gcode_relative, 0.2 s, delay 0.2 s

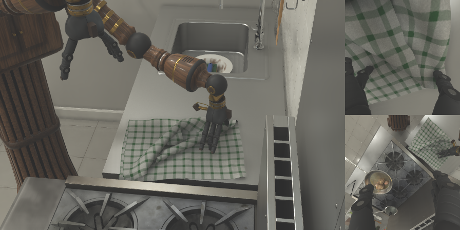R 665 29 583, 0 0 -100, 0 100 0, 126, tips 0 -75 145, 23 74 147, 0 74 147, -23 74 147. L 626 507 29, 4 3 -100, -42 91 0, 126, tips 0 78 141, 23 -102 129, 0 -72 145, -23 -101 130. Camera 1598 -367 1225, -63 43 -64, 59 80 -4

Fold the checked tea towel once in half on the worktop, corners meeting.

T2 G91 G1 X-0.7 Y2.4 Z-0.1 A0.0 B0.0 C0.0 S106.9
T2 M100 (thumb) 0.0 -1.4 0.9
